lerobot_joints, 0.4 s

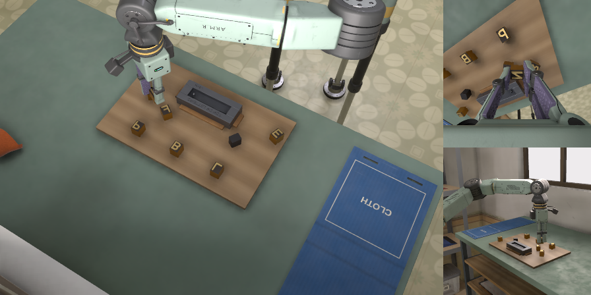R joints -2 111 89 89 69 91 -39, 607 -385 87, 0 0 -100, -75 -66 0, 23. Torso joints 563. Camera 1175 -147 926, -48 -8 -88, -18 98 1
{"j1.pos": -1.6, "j2.pos": 111.1, "j3.pos": 88.9, "j4.pos": 89.3, "j5.pos": 68.9, "j6.pos": 91.0, "j7.pos": -39.5, "grip.pos": 20, "t1.pos": 563.3}

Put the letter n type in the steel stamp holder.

{"j1.pos": -6.2, "j2.pos": 110.5, "j3.pos": 86.8, "j4.pos": 94.2, "j5.pos": 69.3, "j6.pos": 91.8, "j7.pos": -57.8, "grip.pos": 16, "t1.pos": 563.5}
